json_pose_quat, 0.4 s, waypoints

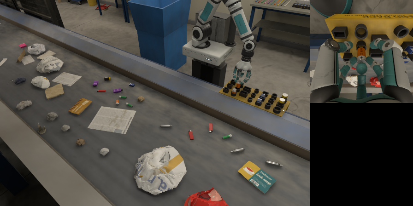R 195 403 218, 26 1 -97, 78 59 21, 43, tips 0 -47 147, 45 -15 147, 13 16 150, 13 -17 93, -18 -7 149. Base. Camera 1488 843 1189, -53 -53 -66, -65 76 -8
{"arm": {"position": [0.195, 0.403, 0.218], "rotation": [0.114, 0.447, 0.885, 0.063], "gripper": 0.043, "thumb": [0.000, -0.047, 0.147], "index": [0.045, -0.015, 0.147], "middle": [0.013, 0.016, 0.150], "ring": [0.013, -0.017, 0.093], "little": [-0.018, -0.007, 0.149]}, "base": [0.000, 0.000, 0.000]}

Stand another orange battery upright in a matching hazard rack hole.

{"arm": {"position": [0.196, 0.404, 0.217], "gripper": 0.040, "middle": [0.009, 0.013, 0.148], "ring": [0.013, -0.017, 0.094], "little": [-0.015, -0.004, 0.147]}}
